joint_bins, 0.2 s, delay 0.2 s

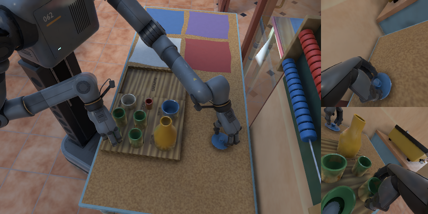R joints -18 27 -47 135 -31 -93 73, 354 -155 72, 0 1 -100, 87 -50 0, 54, tips 18 11 124, 27 83 125, 6 79 125, -14 42 57. L joints 46 12 -34 56 29 -52 11, 725 63 39, 0 0 -100, -92 40 0, 42, tips 17 -17 124, 26 -76 125, 6 -76 124, -13 -40 66. Torso joints 699. Base. Camera 719 -433 836, -29 51 -81, 87 49 0

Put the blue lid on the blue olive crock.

128 128 128 128 128 128 128 188 128 128 128 128 127 127 128 128 128 128 128 129 129 130 125 128 131 129 130 111 128 128 128 128 128 128 128 128 128 128 128 128 128 128 128 128
